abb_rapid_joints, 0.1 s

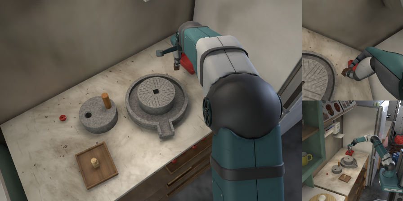R joints 46 43 77 23 0, 557 -488 148, -1 1 -100, 70 -71 -1, 5, tips 15 32 124, 16 59 125, 7 44 63. Torso joints 580. Base. Camera 214 19 789, 39 -40 -83, -76 -64 -5
MoveAbsJ [45.7,43.2,77.3,23.0,-0.1], vmax, fine, tool0;
g_MoveTo 4.5;
Set_thumb [15.1,32.2,124.4];
Set_index [15.7,59.3,125.2];
Set_middle [6.6,44.1,63.4];
Set_torso [580.0];
Set_base [0.0,0.0,0.0];

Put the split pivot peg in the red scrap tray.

MoveAbsJ [49.1,50.9,64.6,27.2,-0.1], vmax, fine, tool0;
g_MoveTo 0.0;
Set_thumb [16.3,46.1,119.8];
Set_index [17.6,46.9,120.6];
Set_middle [6.5,44.1,63.3];
